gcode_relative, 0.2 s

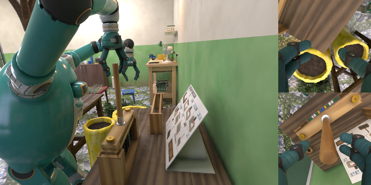R 328 -164 412, 0 0 -100, 80 60 0, 50, tips 0 -34 145, 12 33 146, -12 33 146. L 464 304 284, 0 -1 -100, -99 -16 0, 45, tips 0 32 145, 12 -30 147, -12 -31 147. Base. Camera 290 -819 504, 19 94 -28, 98 -21 -6

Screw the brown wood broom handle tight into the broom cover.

T1 G91 G1 X0.9 Y-0.9 Z-0.9 A-0.1 B0.5 C18.8 S50.1
T2 G91 G1 X0.0 Y0.0 Z0.0 A0.0 B0.0 C0.0 S45.5
